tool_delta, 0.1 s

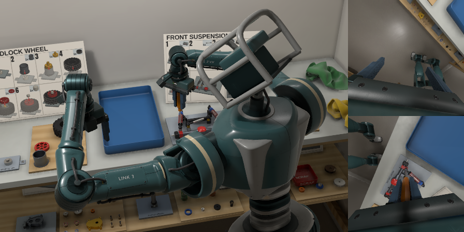R -16 1054 1557, 0 100 1, -81 -1 59, 20. L -283 905 1138, 0 100 0, 79 0 62, 110. Base. Camera 1213, -2 58 81, 100 3 0

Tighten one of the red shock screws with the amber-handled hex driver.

R500500501500500554495 L500500500 B500500500
